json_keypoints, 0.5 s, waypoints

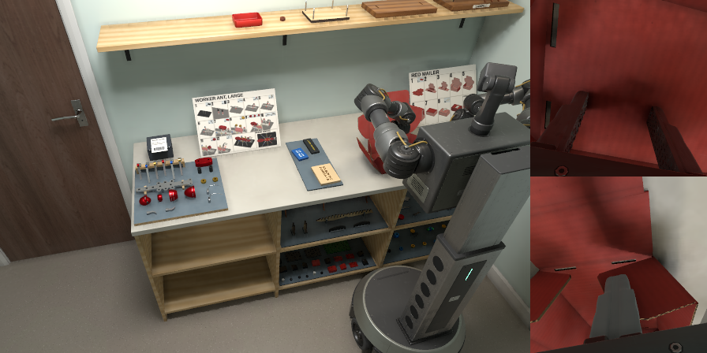R 439 -210 869, 12 42 -90, -99 2 -13, 0. L 469 -11 815, 0 0 -100, -2 -100 0, 59. Base. Camera -801 983 2037, 72 -20 -66, -27 -96 0
{"right": {"points": [423.5, -260.0, 976.9, 448.4, -210.3, 870.1, 428.6, -209.8, 867.6]}, "left": {"points": [469.3, -10.6, 934.8, 468.5, -50.4, 814.9, 470.4, 29.0, 814.8]}, "base": [0.0, 0.0, 0.000]}

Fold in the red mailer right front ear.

{"right": {"points": [460.2, -238.4, 1021.9, 497.2, -218.0, 905.2, 434.3, -216.5, 902.5]}, "left": {"points": [470.1, -10.1, 925.9, 468.6, -50.5, 806.1, 470.5, 29.0, 805.7]}}
